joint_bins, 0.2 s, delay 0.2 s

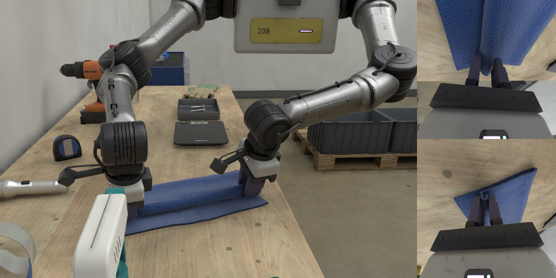R joints 58 34 -65 55 64 -100 -95, 581 -375 31, -32 -13 -94, -87 -36 34, 13. L joints 65 -2 -91 64 87 -79 -3, 466 -121 31, -31 -13 -94, -87 -36 34, 24. Torso joints 468. Base. Camera 1200 -192 416, -93 -3 -35, -3 100 0

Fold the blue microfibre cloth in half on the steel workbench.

130 126 128 124 128 127 126 114 129 128 129 127 129 127 126 110 128 128 128 128
